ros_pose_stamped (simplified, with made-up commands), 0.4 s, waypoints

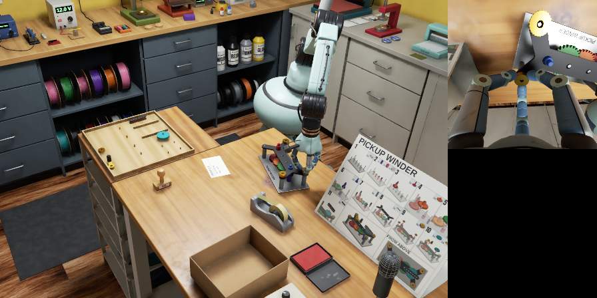R 174 -566 884, -1 2 -100, -47 88 2, 21, tips 0 -19 146, 15 9 146, -17 9 147. Base. Camera 532 -1816 1824, -40 73 -56, 87 49 1
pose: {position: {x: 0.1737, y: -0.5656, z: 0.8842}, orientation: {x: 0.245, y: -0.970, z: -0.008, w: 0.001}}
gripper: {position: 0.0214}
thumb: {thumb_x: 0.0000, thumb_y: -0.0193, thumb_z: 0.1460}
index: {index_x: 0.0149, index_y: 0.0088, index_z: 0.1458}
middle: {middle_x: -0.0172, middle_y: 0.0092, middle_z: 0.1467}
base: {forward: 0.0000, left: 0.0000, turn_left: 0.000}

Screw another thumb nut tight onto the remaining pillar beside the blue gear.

pose: {position: {x: 0.1738, y: -0.5655, z: 0.8848}, orientation: {x: 0.245, y: -0.970, z: -0.008, w: 0.001}}
gripper: {position: 0.0297}
thumb: {thumb_x: 0.0000, thumb_y: -0.0223, thumb_z: 0.1460}
index: {index_x: 0.0192, index_y: 0.0114, index_z: 0.1458}
middle: {middle_x: -0.0210, middle_y: 0.0112, middle_z: 0.1469}
